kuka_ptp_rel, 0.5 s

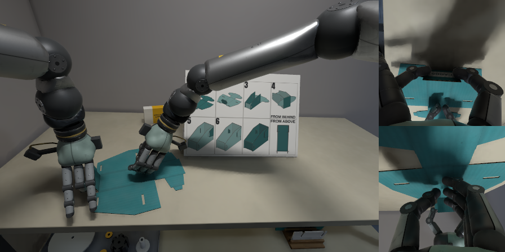R joints 91 7 -117 77 -30 17 -14, 555 151 32, -3 57 -82, -100 -5 0, 3, tips 0 -11 145, 23 9 147, 0 10 147, -23 10 147. L joints 95 45 -113 95 -71 2 -38, 539 286 25, 0 0 -100, 100 4 0, 36, tips 0 28 129, 23 -102 130, 0 -26 130, -23 -103 129. Torso joints 703. Base. Camera 149 141 409, 81 -28 -52, -30 -95 6

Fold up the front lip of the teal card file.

R: GRIP(3.0)
L: PTP_REL {A1 0.15, A2 -0.76, A3 0.51, A4 0.42, A5 -0.54, A6 0.06, A7 1.17}
L: GRIP(35.5)
L: SET_middle({middle_x 0.0, middle_y 0.1, middle_z 1.1})
